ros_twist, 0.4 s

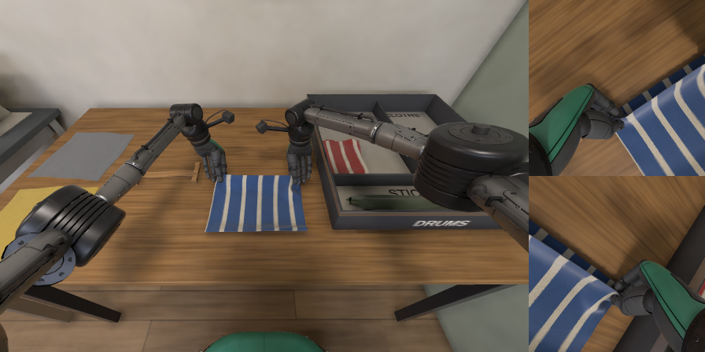R 556 -97 32, -59 -8 -81, 81 -5 -59, 0, tips 15 46 123, 23 53 127, 3 48 126, -13 47 122, -28 49 110. L 567 135 32, -59 -18 -79, -81 12 58, 0, tips 14 -43 124, 23 -51 126, 4 -49 126, -12 -47 121, -28 -49 109. Base. Head 0 43. Camera 120 0 535, 67 0 -74, 0 -100 0

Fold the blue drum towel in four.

right_twist: {linear: {x: 0.002, y: 0.000, z: -0.008}, angular: {x: 0.00, y: 0.01, z: 0.00}}
right_gripper: {position: 0.000}
right_thumb: {thumb_x: -0.001, thumb_y: -0.003, thumb_z: 0.002}
right_index: {index_x: 0.001, index_y: 0.003, index_z: 0.000}
right_middle: {middle_x: -0.001, middle_y: 0.003, middle_z: 0.000}
right_ring: {ring_x: 0.000, ring_y: 0.000, ring_z: 0.000}
right_little: {little_x: 0.000, little_y: 0.000, little_z: 0.000}
left_twist: {linear: {x: 0.002, y: 0.000, z: -0.009}, angular: {x: 0.00, y: 0.00, z: 0.00}}
left_gripper: {position: 0.001}
left_thumb: {thumb_x: -0.002, thumb_y: 0.004, thumb_z: 0.002}
left_index: {index_x: 0.001, index_y: -0.003, index_z: 0.001}
left_middle: {middle_x: 0.000, middle_y: 0.000, middle_z: 0.000}
left_ring: {ring_x: 0.000, ring_y: 0.000, ring_z: 0.000}
left_little: {little_x: 0.000, little_y: 0.000, little_z: 0.000}
cmd_vel: {linear: {x: 0.000, y: 0.000}, angular: {z: 0.000}}
head: {pan: 0.00, tilt: 0.00}
